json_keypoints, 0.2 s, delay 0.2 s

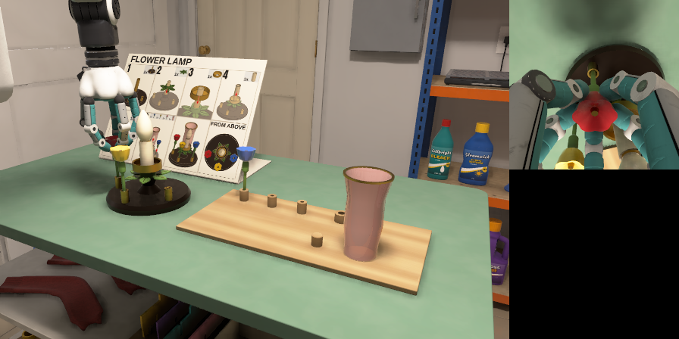R 617 227 117, 3 -3 -100, 23 -97 3, 26, tips 0 -21 146, 21 -7 146, 13 17 147, -12 17 146, -19 -6 147. Base. Camera -17 -339 338, 87 36 -33, 38 -92 1
{"arm": {"points": [614.2, 230.1, 237.1, 612.1, 249.4, 116.5, 622.5, 204.4, 117.9], "thumb": [0.0, -21.4, 146.0], "index": [20.7, -6.6, 146.3], "middle": [12.6, 16.9, 146.7], "ring": [-12.4, 16.8, 146.2], "little": [-19.0, -6.4, 146.8]}, "base": [0.0, 0.0, 0.000]}

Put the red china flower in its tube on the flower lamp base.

{"arm": {"points": [613.8, 229.4, 237.6, 611.1, 251.2, 116.9, 622.6, 201.3, 118.5], "thumb": [0.0, -25.1, 145.2], "index": [24.4, -7.7, 145.7], "middle": [14.5, 20.0, 146.3], "ring": [-14.8, 20.4, 145.7], "little": [-23.0, -7.3, 146.1]}}
